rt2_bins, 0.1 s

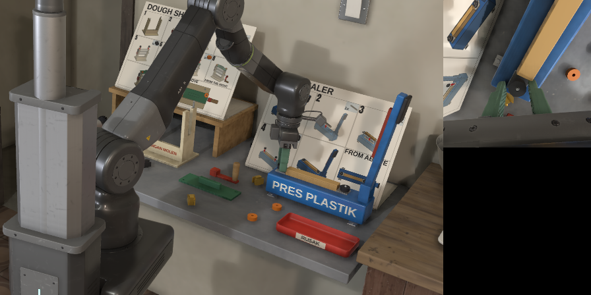R 571 -290 84, 0 0 -100, -94 -33 0, 32. Base. Camera -1113 -568 866, 88 24 -40, 30 -95 10

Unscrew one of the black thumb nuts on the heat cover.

0 128 129 128 128 129 91 181 128 128 128
